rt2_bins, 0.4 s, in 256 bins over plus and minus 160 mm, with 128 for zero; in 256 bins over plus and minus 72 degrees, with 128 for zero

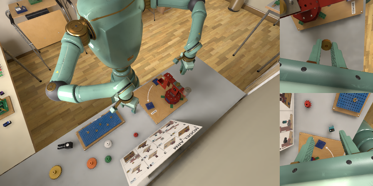R 444 -282 233, 0 0 -100, -94 -34 0, 59. L 491 151 208, -1 0 -100, -82 58 1, 22. Base. Camera 703 -434 913, -36 34 -87, 70 71 -1

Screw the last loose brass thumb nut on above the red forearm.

0 128 128 128 128 128 128 119 101 80 158 128 130 130 252 128 128 128
